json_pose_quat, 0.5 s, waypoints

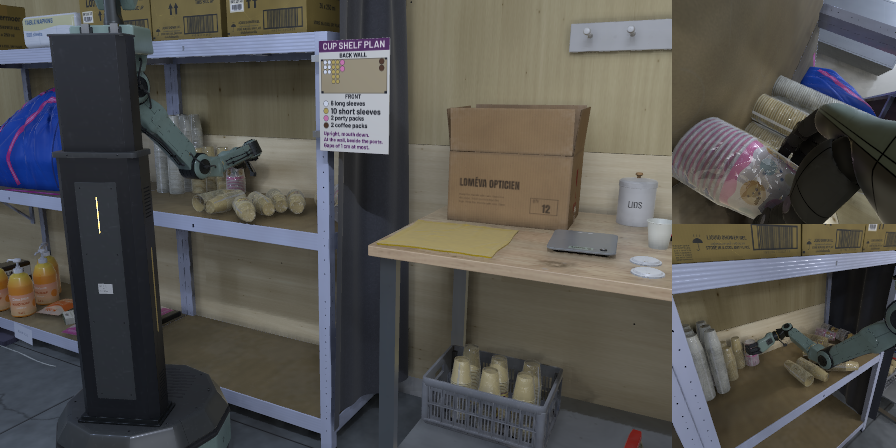R 838 -113 952, 94 13 -32, -17 98 -9, 68, tips 22 0 149, 28 89 150, 5 86 149, -16 82 145. Base. Camera -1814 -900 1326, 97 11 -23, 11 -99 -1
{"arm": {"position": [0.838, -0.113, 0.952], "rotation": [0.581, -0.096, 0.808, 0.012], "gripper": 0.068, "thumb": [0.022, 0.000, 0.149], "index": [0.028, 0.089, 0.150], "middle": [0.005, 0.086, 0.149], "ring": [-0.016, 0.082, 0.145]}, "base": [0.000, 0.000, 0.000]}

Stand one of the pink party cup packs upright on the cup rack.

{"arm": {"rotation": [0.586, -0.092, 0.805, 0.014], "gripper": 0.078, "thumb": [0.017, 0.006, 0.151], "index": [0.027, 0.108, 0.149], "middle": [0.005, 0.102, 0.148], "ring": [-0.016, 0.096, 0.145]}, "base": [0.000, 0.000, 0.001]}
